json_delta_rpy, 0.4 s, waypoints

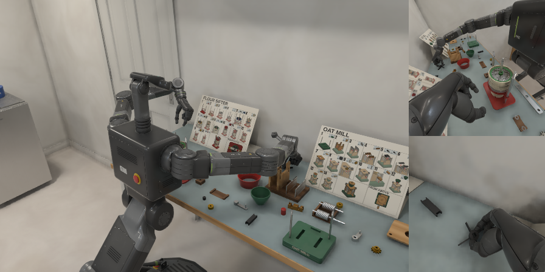R 672 -275 21, -11 27 -96, 99 -7 -13, 11, tips 15 28 124, 16 63 125, 7 44 67, -9 40 59, -21 40 53. L 406 234 228, -48 -3 -88, -5 100 -1, 23, tips 15 -20 125, 15 -73 126, 7 -44 74, -10 -40 66, -21 -39 60. Base. Camera -654 -1059 991, 61 64 -46, 70 -71 -6

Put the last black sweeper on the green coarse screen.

{"right": {"position": {"x": 0.0, "y": -0.4, "z": 28.7}, "grip": 0.00, "thumb": {"thumb_x": 0.8, "thumb_y": 9.8, "thumb_z": -2.3}, "index": {"index_x": 1.3, "index_y": -9.2, "index_z": -2.8}, "middle": {"middle_x": 0.0, "middle_y": 0.0, "middle_z": -2.7}, "ring": {"ring_x": -0.5, "ring_y": 1.3, "ring_z": -2.5}, "little": {"little_x": 0.0, "little_y": 1.2, "little_z": -2.3}}, "left": {"position": {"x": 0.3, "y": 0.0, "z": -0.2}, "thumb": {"thumb_x": 0.2, "thumb_y": -0.3, "thumb_z": 0.0}, "index": {"index_x": -0.1, "index_y": 0.6, "index_z": 0.0}, "middle": {"middle_x": 0.0, "middle_y": 0.1, "middle_z": -0.4}, "ring": {"ring_x": 0.0, "ring_y": -0.1, "ring_z": -0.4}, "little": {"little_x": 0.1, "little_y": -0.1, "little_z": 0.0}}}
